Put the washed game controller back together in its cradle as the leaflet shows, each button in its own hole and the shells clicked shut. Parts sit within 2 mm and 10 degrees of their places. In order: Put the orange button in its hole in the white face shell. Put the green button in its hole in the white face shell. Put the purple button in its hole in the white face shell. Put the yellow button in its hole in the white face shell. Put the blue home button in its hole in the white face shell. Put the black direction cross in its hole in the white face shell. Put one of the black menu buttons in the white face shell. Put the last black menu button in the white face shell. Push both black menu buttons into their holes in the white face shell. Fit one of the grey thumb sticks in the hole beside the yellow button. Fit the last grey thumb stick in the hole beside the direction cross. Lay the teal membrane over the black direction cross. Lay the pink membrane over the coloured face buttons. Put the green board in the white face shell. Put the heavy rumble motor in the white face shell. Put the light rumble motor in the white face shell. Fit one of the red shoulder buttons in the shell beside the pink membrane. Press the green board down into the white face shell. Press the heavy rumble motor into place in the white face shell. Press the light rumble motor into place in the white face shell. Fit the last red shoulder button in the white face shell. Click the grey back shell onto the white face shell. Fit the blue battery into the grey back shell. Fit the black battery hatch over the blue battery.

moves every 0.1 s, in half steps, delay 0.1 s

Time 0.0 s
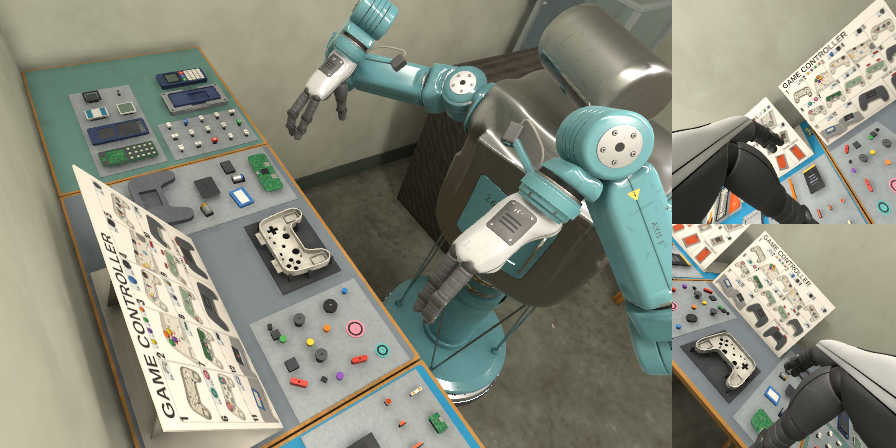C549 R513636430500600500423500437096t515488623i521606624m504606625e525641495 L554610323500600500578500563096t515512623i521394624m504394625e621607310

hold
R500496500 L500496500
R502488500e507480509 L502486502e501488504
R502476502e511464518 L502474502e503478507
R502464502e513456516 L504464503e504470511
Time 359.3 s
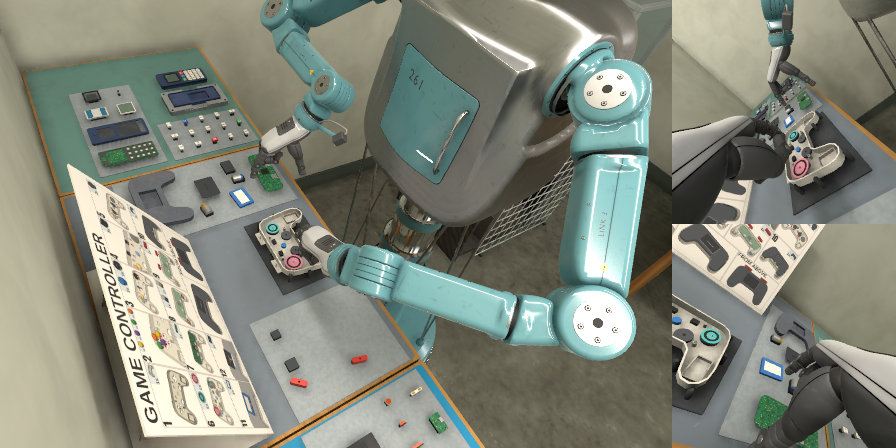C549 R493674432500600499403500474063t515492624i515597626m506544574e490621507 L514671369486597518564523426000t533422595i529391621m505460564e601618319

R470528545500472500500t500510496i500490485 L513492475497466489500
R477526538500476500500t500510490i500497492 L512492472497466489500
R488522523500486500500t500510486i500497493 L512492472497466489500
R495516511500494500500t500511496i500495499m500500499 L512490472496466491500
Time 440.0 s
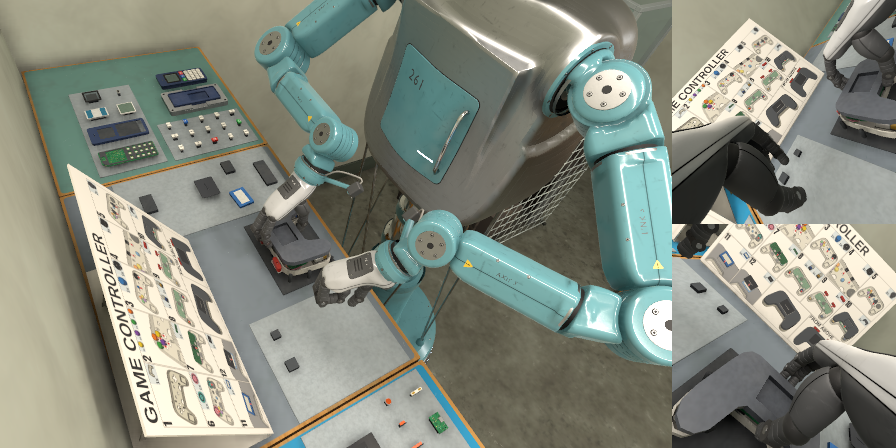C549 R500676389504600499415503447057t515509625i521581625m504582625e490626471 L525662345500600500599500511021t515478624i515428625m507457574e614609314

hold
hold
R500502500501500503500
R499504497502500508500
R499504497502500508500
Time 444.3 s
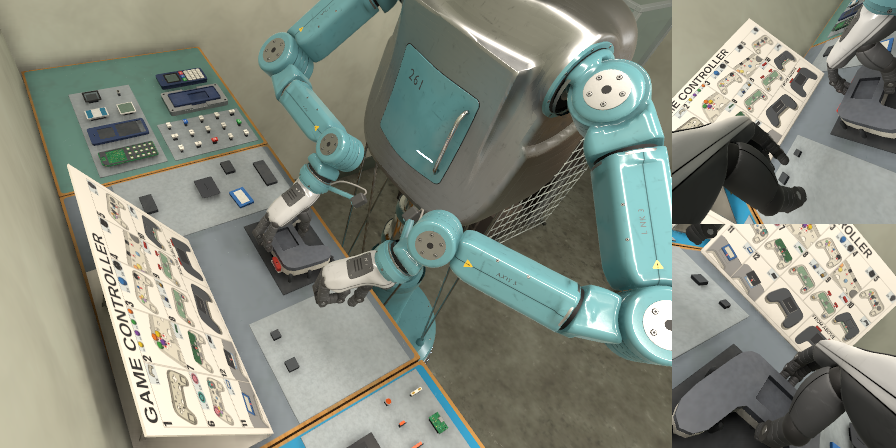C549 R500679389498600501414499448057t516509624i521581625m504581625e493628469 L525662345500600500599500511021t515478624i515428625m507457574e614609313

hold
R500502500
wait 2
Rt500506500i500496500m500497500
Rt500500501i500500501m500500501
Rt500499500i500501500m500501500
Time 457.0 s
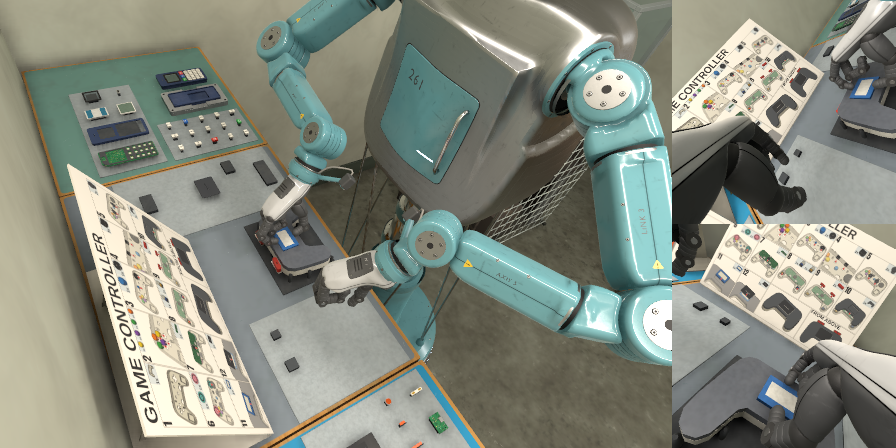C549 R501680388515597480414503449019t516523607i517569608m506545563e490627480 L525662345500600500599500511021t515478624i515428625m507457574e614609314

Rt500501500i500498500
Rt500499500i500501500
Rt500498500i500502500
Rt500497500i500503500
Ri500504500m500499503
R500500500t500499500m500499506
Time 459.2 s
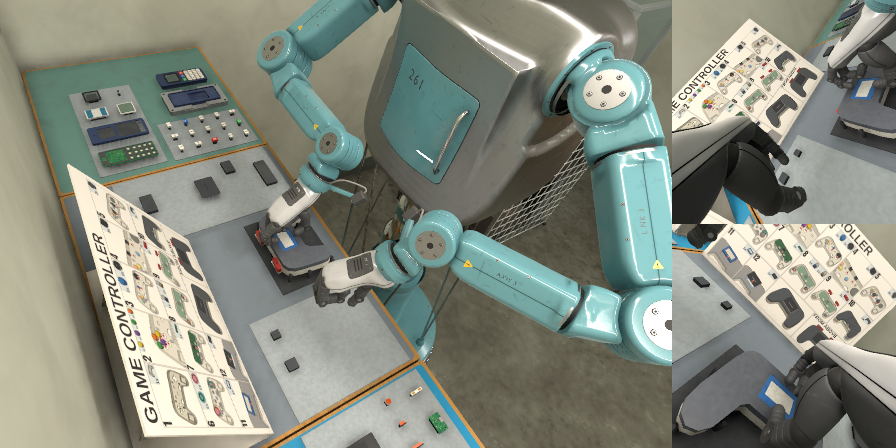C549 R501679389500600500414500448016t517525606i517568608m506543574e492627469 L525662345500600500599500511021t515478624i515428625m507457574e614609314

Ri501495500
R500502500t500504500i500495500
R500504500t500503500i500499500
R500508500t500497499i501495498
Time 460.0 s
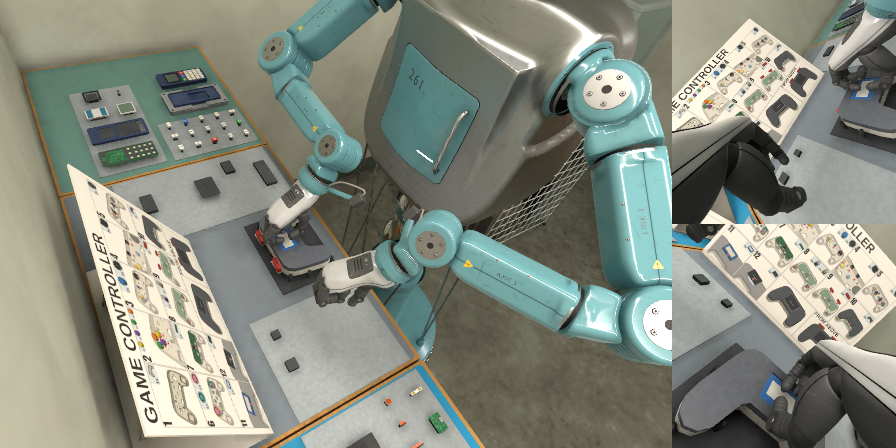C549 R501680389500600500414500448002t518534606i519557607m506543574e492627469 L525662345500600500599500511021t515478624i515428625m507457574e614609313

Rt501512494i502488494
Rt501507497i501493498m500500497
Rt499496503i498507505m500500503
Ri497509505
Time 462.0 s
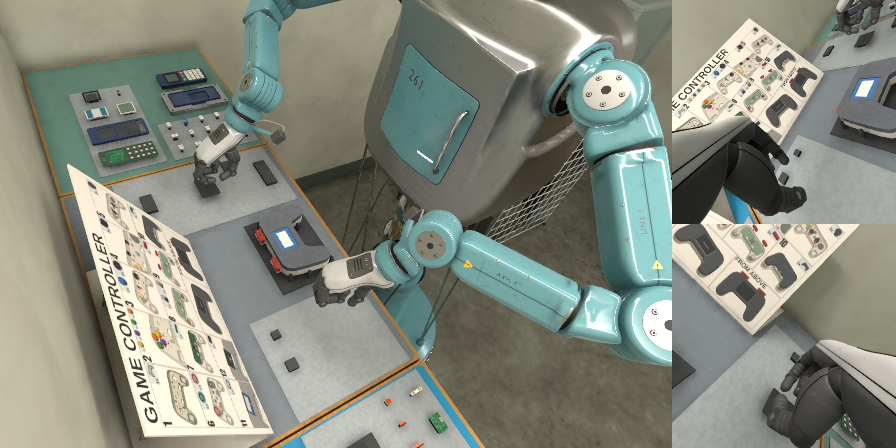C549 R460677424500600500414500448000t518536607i518559608m506543574e481610507 L525662345500600500599500511021t515478624i515428625m507457574e614609313

R460516539
R478522521
R491520506
R500512500
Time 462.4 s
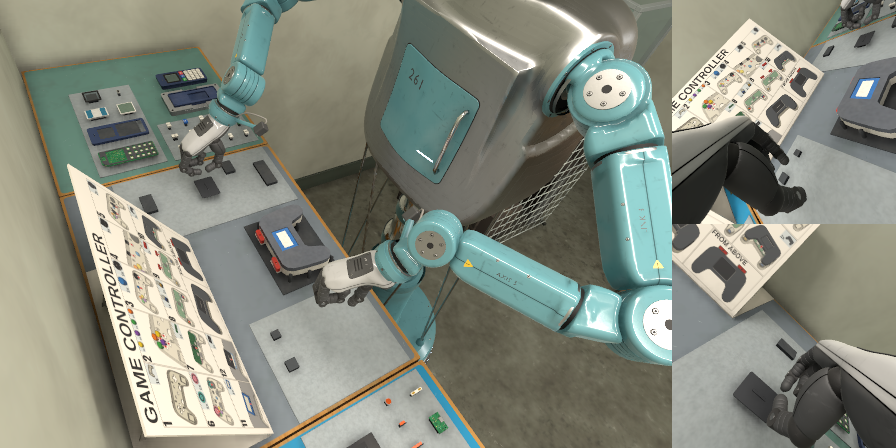C549 R452680431500600500414500448000t518536607i518559608m506543574e482607513 L525662345500600500599500511021t515478624i515428625m507457574e614609314

hold
R500500500
hold
Rt500496500i500504500
Rt499490500i499509499
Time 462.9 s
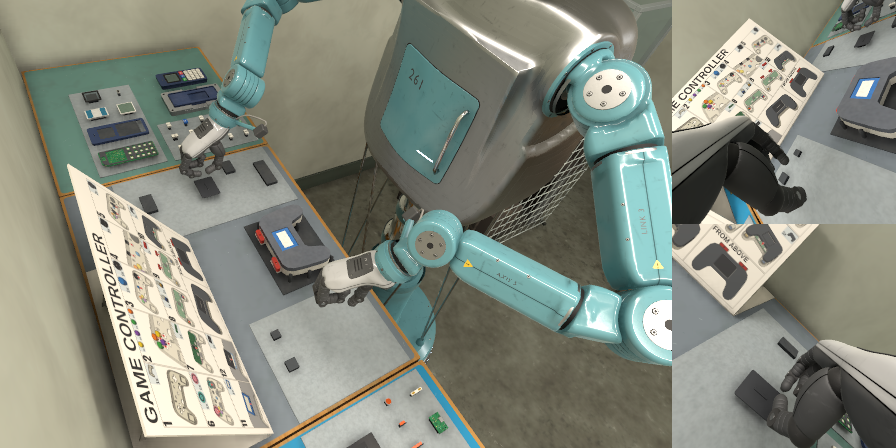C549 R452681431500600500414500448000t518536607i518559608m506543574e483607512 L525662345500600500599500511021t515478624i515428625m507457574e614609314

Rt499485499i498514499
Rt497485501i498515500
Rt498490501
Rt499494501
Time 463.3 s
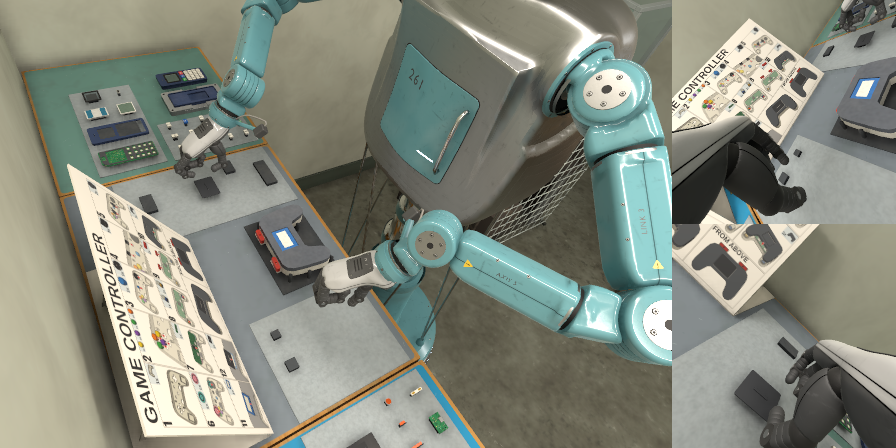C549 R452681431500600500414500448024t516520607i516574608m506543574e483607512 L525662345500600500599500511021t515478624i515428625m507457574e614609314

hold
hold
R502504497t500500499
R507514488
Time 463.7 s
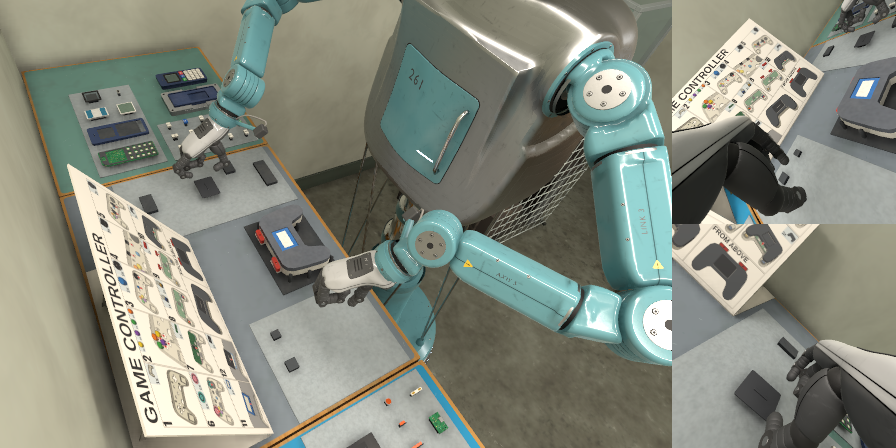C549 R452681431500600500414500448030t516516607i516577608m506543574e483607512 L525662345500600500599500511021t515478624i515428625m507457574e614609314

R512524480
R510528483
R505526491
R501518498
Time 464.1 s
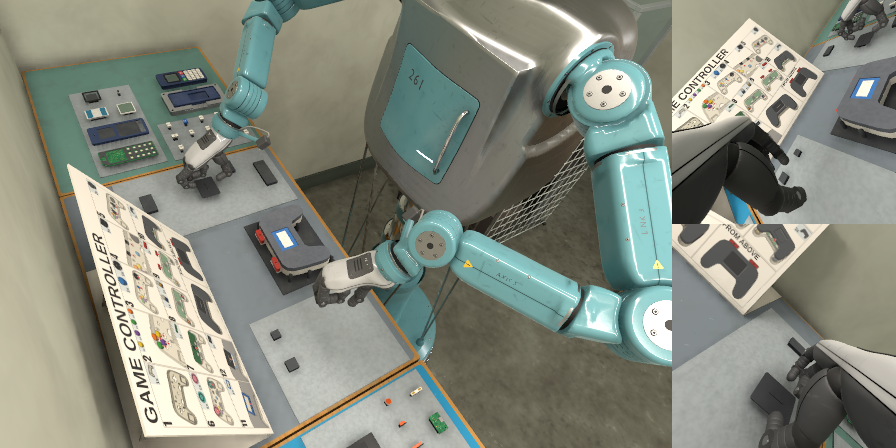C549 R454686427500600500414500448029t516516607i516577608m506543574e483611509 L525662345500600500599500511021t515478624i515428625m507457574e614609314

R500510500
R500504500
hold
hold
Rt500503500i500496500
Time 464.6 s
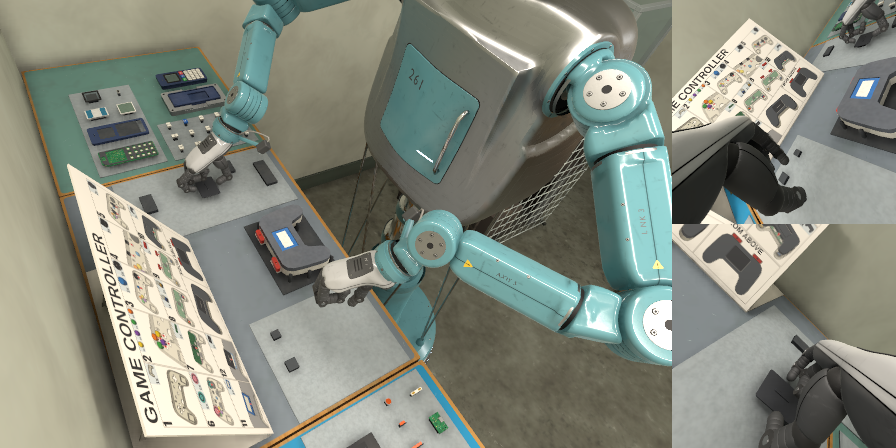C549 R454688427500600500414500448029t516516607i516577608m506543574e484612508 L525662345500600500599500511021t515478624i515428625m507457574e614609314

Rt501505500i501495500
Ri501495500
Rt501504500i501495500
Ri500495500
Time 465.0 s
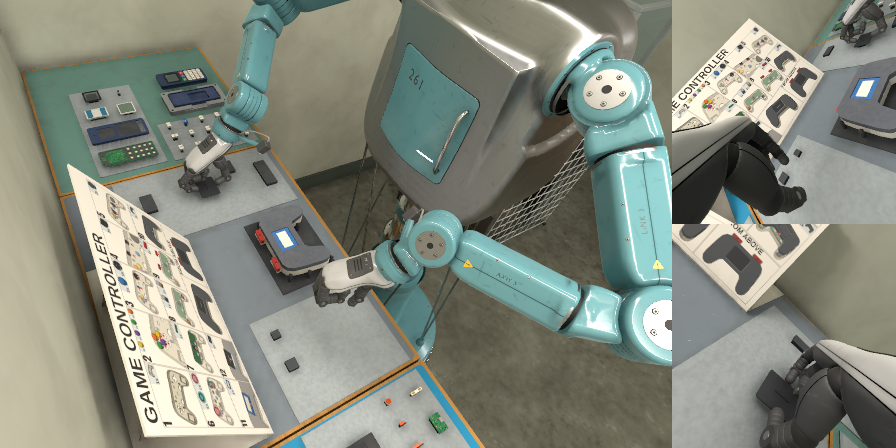C549 R454688427500600500414500448023t516520607i517573608m506543574e484612508 L525662345500600500599500511021t515478624i515428625m507457574e614609314

Rt500499499i500498499
R500502500t500502499i500496498m500500497
hold
Rt500504499m500500497
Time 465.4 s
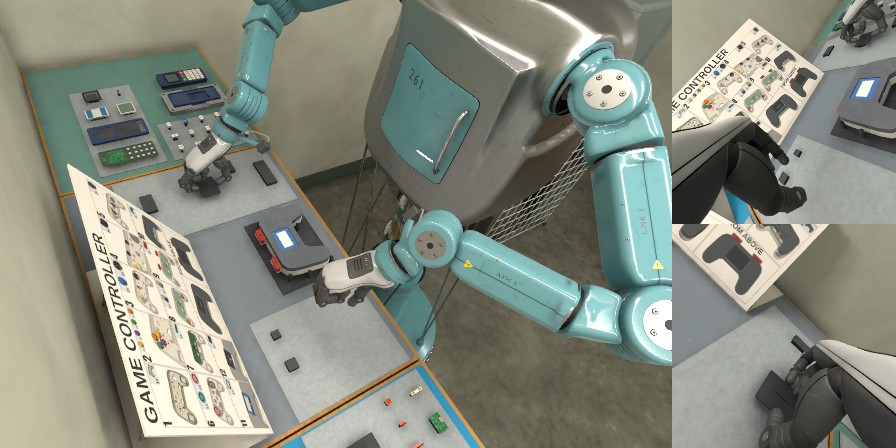C549 R454688427500600500414500448023t517519607i517571608m506544573e484612508 L525662345500600500599500511021t515478624i515428625m507457574e614609314

Ri501496499m500500497
R498500499m500500497
R498494499m500500497
R499488497
R500480500m500500497
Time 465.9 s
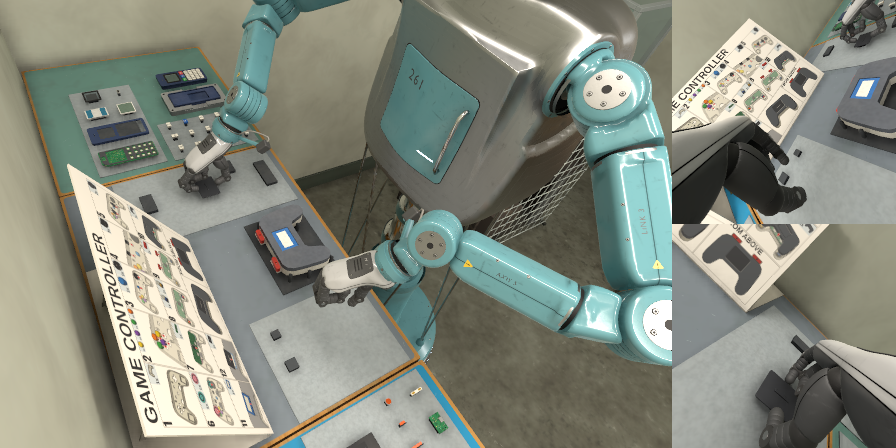C549 R454688427500600500414500448023t517520607i517572608m506544568e483612508 L525662345500600500599500511021t515478624i515428625m507457574e614609314

R502476501
R502478501
R500484500m500501498
hold
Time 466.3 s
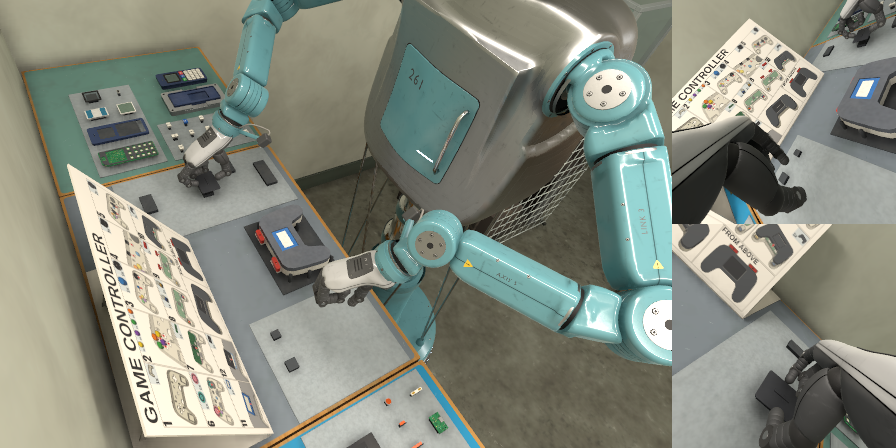C549 R455683427500600500414500448023t517520607i517572608m506544566e483610509 L525662345500600500599500511021t515478624i515428625m507457574e614609314

hold
R500498500
R502486497
R510472492e493486500
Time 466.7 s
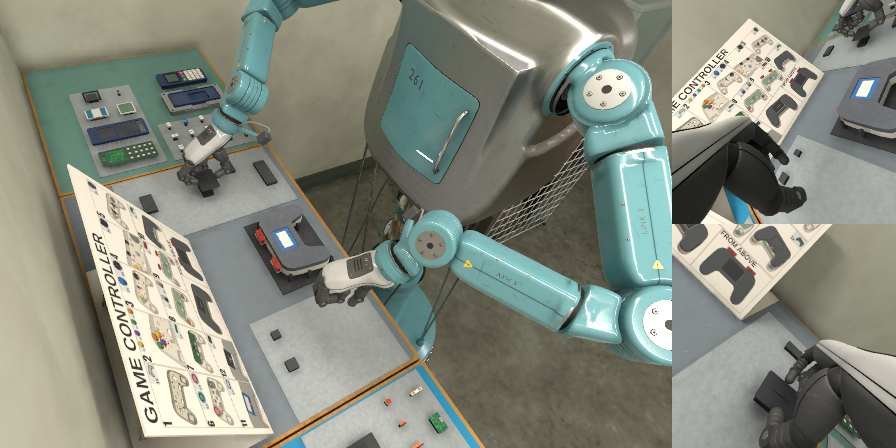C549 R454682427500600500414500448023t517520607i517572608m506545564e483610509 L525662345500600500599500511021t515478624i515428625m507457574e614609314

R532470475e491494488
R553476455498500499500e494510471
R572486443e499526455
R580496438498500499500e503534445
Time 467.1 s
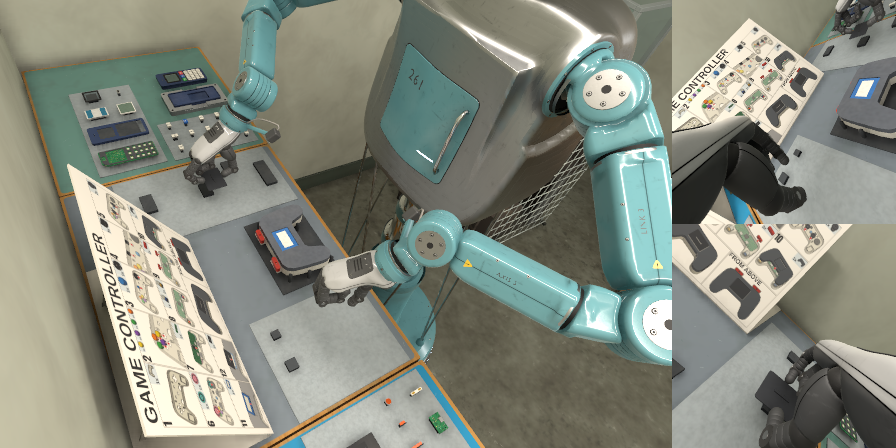C549 R461676422500600499414500448023t517520607i517572608m506545564e481609507 L525662345500600500599500511021t515478624i515428625m507457574e614609314

R582500435497500501500e505538438
R580500434497500501500e509538431
R578498433e514536427
R576500434498500499500e518534424
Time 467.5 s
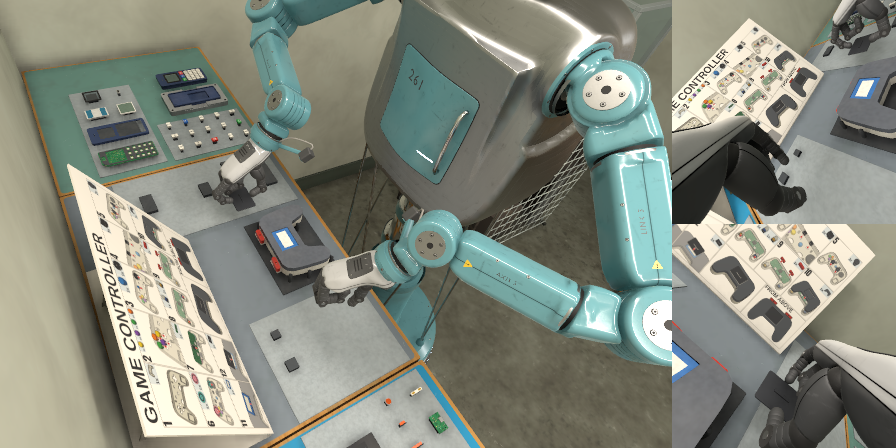C549 R478676408500600498414499449023t517520607i517572608m506545564e483617493 L525662345500600500599500511021t515478624i515428625m507457574e614609313

R571502440e521530431
R567502447497500501500e522526436
R556502454
R544504466498500499500
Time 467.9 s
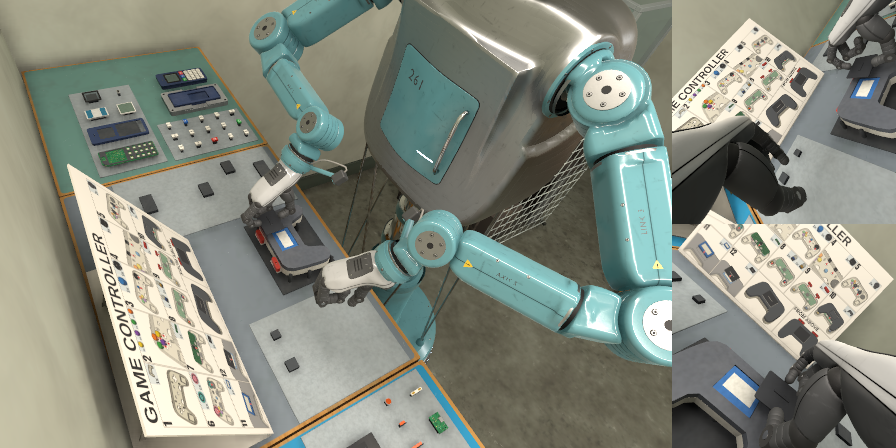C549 R494676395501600496414499449023t517520607i517572608m506545564e487624478 L525662345500600500599500511021t515478624i515428625m507457574e614609313

R528508477
R514510488
R505506496
hold
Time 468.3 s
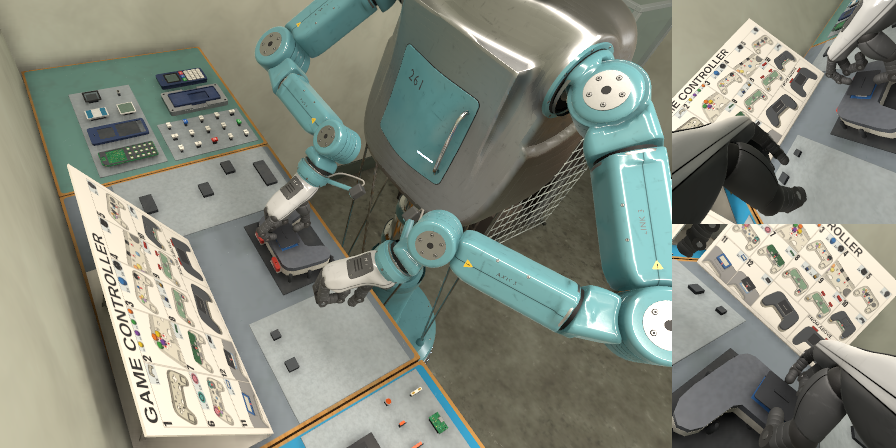C549 R500677389501600496414499449023t517520607i517572608m506545564e491627472 L525662345500600500599500511021t515478624i515428625m507457574e614609313

hold
R500504500497502498500
R501508498495502497500
R501508498
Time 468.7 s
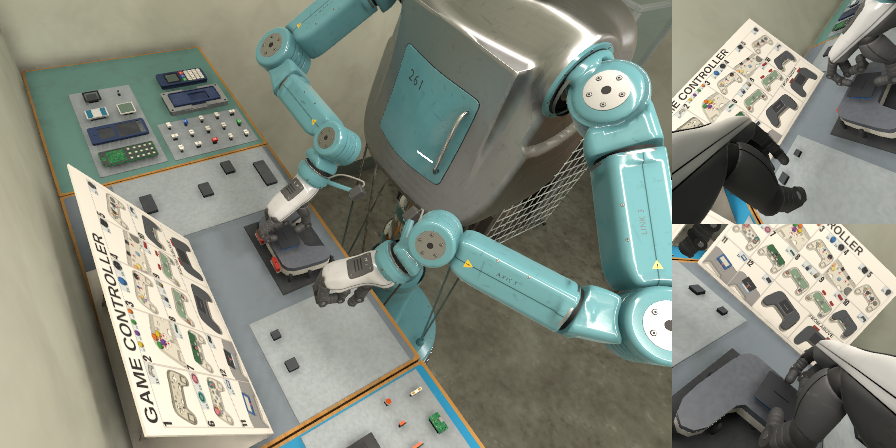C549 R501678389502600494414499449023t517520607i517572608m506545564e491627472 L525662345500600500599500511021t515478624i515428625m507457574e614609313

R501506498498500499500
R501504498
R500504500
R500502500
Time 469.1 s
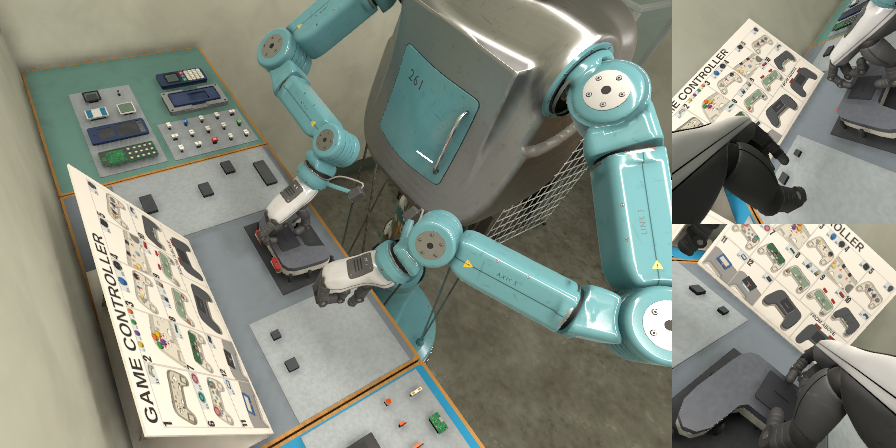C549 R501679389503600493414499450023t517520607i517572608m506545564e491628473 L525662345500600500599500511021t515478624i515428625m507457574e614609313

hold
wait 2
R497502501500498500500
hold
hold
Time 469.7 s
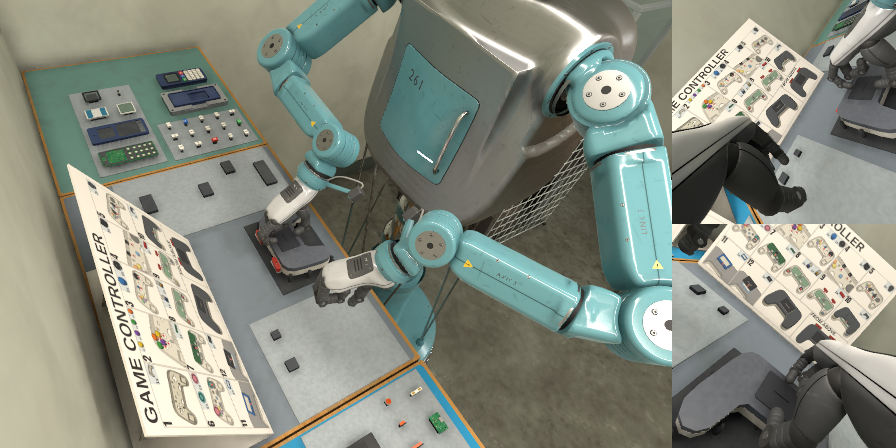C549 R501680389503600493414499449023t517520607i517572608m506545564e491628473 L525662345500600500599500511021t515478624i515428625m507457574e614609313

hold
Rt499501499i500497499
Rt500500501i500499500
Rt500499500i500501500
Rt500498500i500502500
Rt499497500i500503500
Rt500498500i500504500m500499503
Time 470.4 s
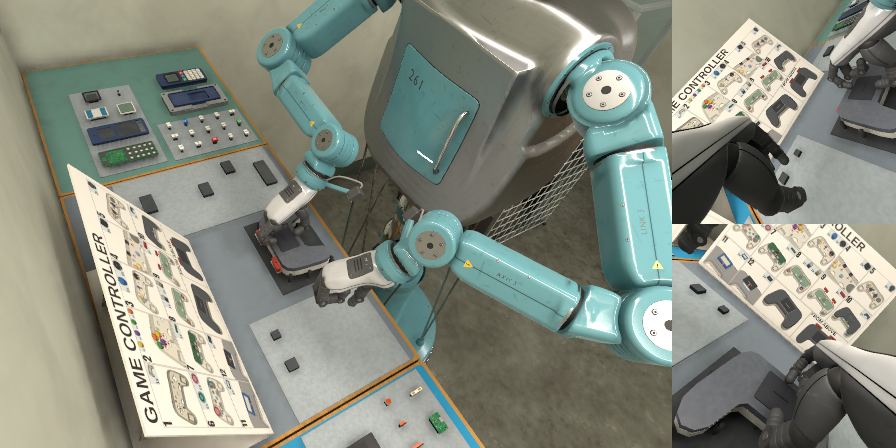C549 R500680389503600493414499449025t517519607i517573608m506545564e491628473 L525662345500600500599500511021t515478624i515428625m507457574e614609313

Rt500499500m500499505
Rm500499505
Rm500500503
hold
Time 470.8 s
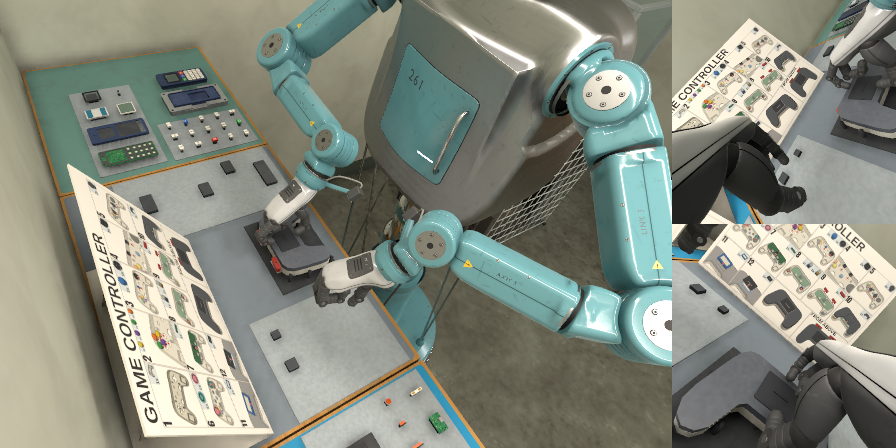C549 R500680389503600493414499449028t517517607i517577608m506543569e491628473 L525662345500600500599500511021t515478624i515428625m507457574e614609313

R503496499503500502500
R503490499511500505500
R503490499513500506500m500500502
R500496500508500502500i499500499m500500503
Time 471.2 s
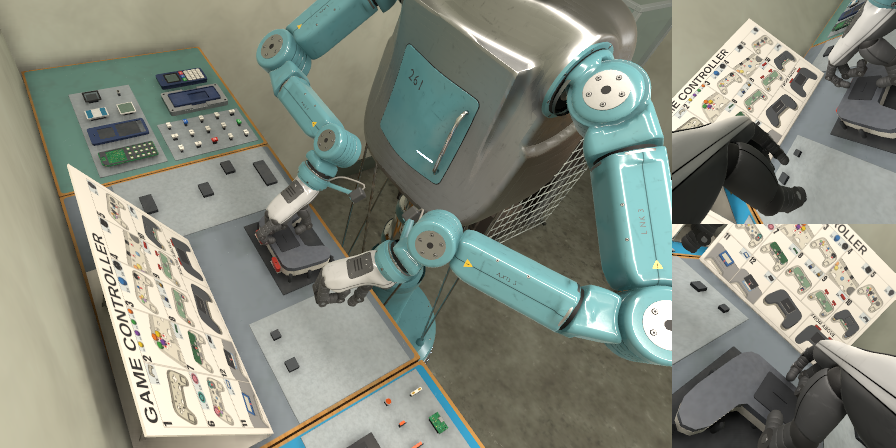C549 R501678389501600498414499449028t517517607i517577608m506544570e491627471 L525662345500600500599500511021t515478624i515428625m507457574e614609313

Rm500500503
Rm500500502
Rm500500502
Rt500506499i501494500
R501500498t501512499i501489500
